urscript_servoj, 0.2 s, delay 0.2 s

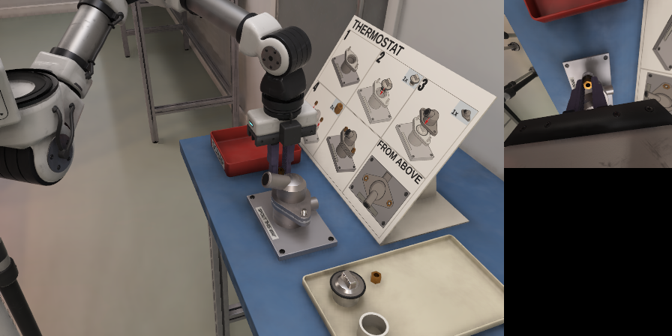R joints -44 124 88 119 59 75 -151, 624 -143 86, 1 0 -100, 98 -18 1, 14. Torso joints 558. Camera 231 -688 568, 42 69 -58, 86 -52 0
servoj([-0.7696, 2.1634, 1.5411, 2.0711, 1.0342, 1.3177, -2.6314])
rq_move(221)
set_torso([0.558])

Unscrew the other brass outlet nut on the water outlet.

servoj([-0.7677, 2.1569, 1.5403, 2.0703, 1.0395, 1.3217, -2.6336])
rq_move(187)
